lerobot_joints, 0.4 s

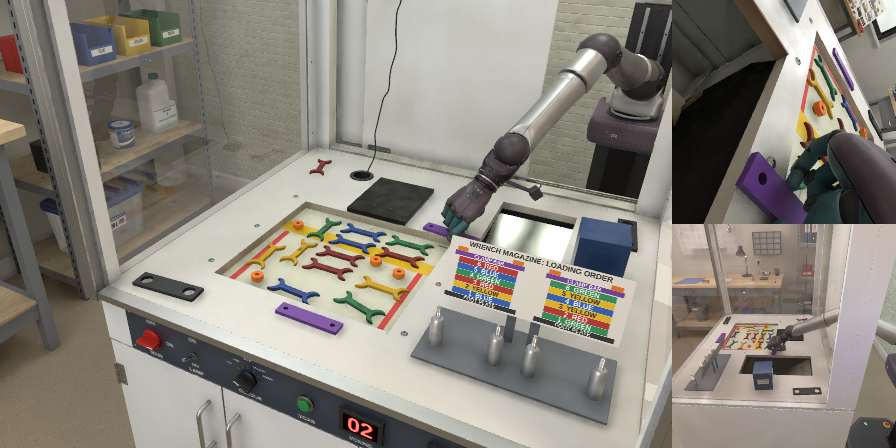R joints 19 70 -4 50 -18 18 -2, 764 -298 -2, -2 -37 -93, 99 -13 3, 15, tips 17 26 106, 17 67 107, 6 44 63, -10 43 56, -22 42 51. Torso joints 680. Base. Camera 1941 10 693, -77 -41 -49, -47 88 1
{"j1.pos": 18.6, "j2.pos": 69.6, "j3.pos": -4.5, "j4.pos": 50.4, "j5.pos": -18.4, "j6.pos": 18.1, "j7.pos": -2.4, "grip.pos": 16, "thumb_x.pos": 16.7, "thumb_y.pos": 25.7, "thumb_z.pos": 106.0, "index_x.pos": 17.3, "index_y.pos": 66.8, "index_z.pos": 107.5, "middle_x.pos": 6.3, "middle_y.pos": 44.5, "middle_z.pos": 63.3, "ring_x.pos": -10.1, "ring_y.pos": 42.7, "ring_z.pos": 56.3, "little_x.pos": -21.6, "little_y.pos": 41.7, "little_z.pos": 51.5, "t1.pos": 680.5, "forward.pos": 0.0, "left.pos": 0.0, "turn_left.pos": 0.0}

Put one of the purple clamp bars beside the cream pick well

{"j1.pos": 18.5, "j2.pos": 69.9, "j3.pos": -4.5, "j4.pos": 50.2, "j5.pos": -18.4, "j6.pos": 18.1, "j7.pos": -2.3, "grip.pos": 0, "thumb_x.pos": 16.5, "thumb_y.pos": 28.4, "thumb_z.pos": 105.5, "index_x.pos": 17.8, "index_y.pos": 63.5, "index_z.pos": 106.4, "middle_x.pos": 6.3, "middle_y.pos": 44.5, "middle_z.pos": 63.4, "ring_x.pos": -10.5, "ring_y.pos": 42.0, "ring_z.pos": 56.8, "little_x.pos": -21.1, "little_y.pos": 41.7, "little_z.pos": 51.8, "t1.pos": 680.3, "forward.pos": -0.1, "left.pos": -0.1, "turn_left.pos": 0.0}
